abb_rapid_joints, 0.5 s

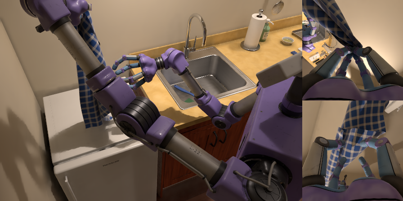R joints 23 6 116 69 -82 -76, 700 -115 1206, 75 62 -22, -57 78 26, 70, tips 0 -45 179, 45 0 178, 0 45 179, -45 0 179. L joints 98 -6 40 91 -114 -90, 778 -37 1549, 31 -83 -46, 94 35 2, 0, tips 0 9 179, 9 -1 181, -2 -9 180, -14 -3 180. Camera 152 626 1935, 33 -64 -70, -89 -46 0
T_ROB_R: MoveAbsJ [22.5,5.9,116.4,69.2,-81.7,-75.6], vmax, fine, tool0;
T_ROB_R: g_MoveTo 70.3;
T_ROB_R: Set_thumb [0.0,-45.1,178.9];
T_ROB_R: Set_index [44.6,0.2,178.5];
T_ROB_R: Set_middle [0.0,44.8,178.9];
T_ROB_R: Set_ring [-45.3,0.2,178.7];
T_ROB_L: MoveAbsJ [97.7,-6.0,39.9,91.2,-114.4,-90.1], vmax, fine, tool0;
T_ROB_L: g_MoveTo 0.0;
T_ROB_L: Set_thumb [0.0,8.7,179.2];
T_ROB_L: Set_index [8.7,-1.3,180.6];
T_ROB_L: Set_middle [-2.0,-9.2,180.1];
T_ROB_L: Set_ring [-14.4,-3.1,179.5];

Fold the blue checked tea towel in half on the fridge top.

T_ROB_R: MoveAbsJ [21.4,6.3,116.2,68.4,-78.0,-74.7], vmax, fine, tool0;
T_ROB_R: g_MoveTo 57.3;
T_ROB_R: Set_thumb [0.0,-34.1,178.9];
T_ROB_R: Set_index [34.6,0.2,178.5];
T_ROB_R: Set_middle [0.0,33.8,178.8];
T_ROB_R: Set_ring [-35.3,0.2,178.7];
T_ROB_L: Set_thumb [0.0,-13.3,165.1];
T_ROB_L: Set_index [-24.3,-0.3,156.6];
T_ROB_L: Set_middle [0.2,23.6,156.1];
T_ROB_L: Set_ring [17.0,0.3,158.7];
